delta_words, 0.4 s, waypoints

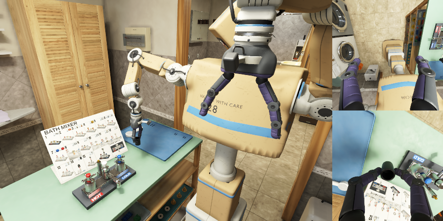R -160 593 914, 0 100 0, -29 0 -96, 24, tips 0 -20 145, 0 20 145. L 146 168 336, -1 100 -1, -78 0 63, 126, tips 0 75 146, 0 -74 147. Base. Camera 759, 0 40 91, 100 -1 0

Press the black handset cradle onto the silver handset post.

R left 110 up 44 near 57 cw 6 close 15t500526487i500462479 L right 0 tipaway 0 B500500500
